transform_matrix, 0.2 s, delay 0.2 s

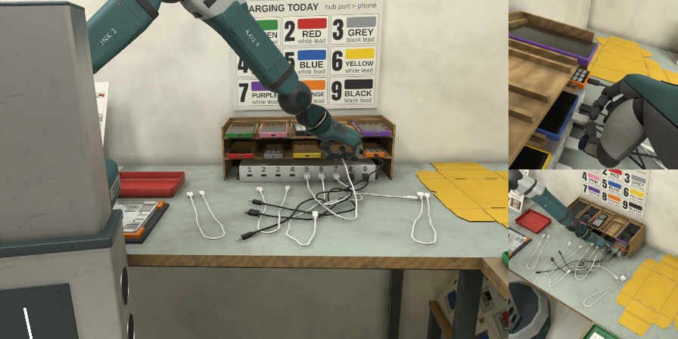R 246 -634 885, 45 -15 -88, -32 -95 0, 1, tips 18 34 107, 21 55 108, 7 44 68. Base. Camera -742 -263 1178, 95 -14 -29, -15 -99 -3
matrix: 0.836 -0.319 0.447 0.246 -0.283 -0.948 -0.147 -0.634 0.471 -0.004 -0.882 0.885; gripper: 0.001; thumb: 0.018 0.034 0.107; index: 0.021 0.055 0.108; middle: 0.007 0.044 0.068
base: 0.000 0.000 0.000

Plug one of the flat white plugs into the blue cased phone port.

matrix: 0.838 -0.309 0.449 0.252 -0.272 -0.951 -0.146 -0.634 0.472 0.000 -0.881 0.885; thumb: 0.019 0.047 0.100; index: 0.021 0.042 0.100; middle: 0.007 0.044 0.063
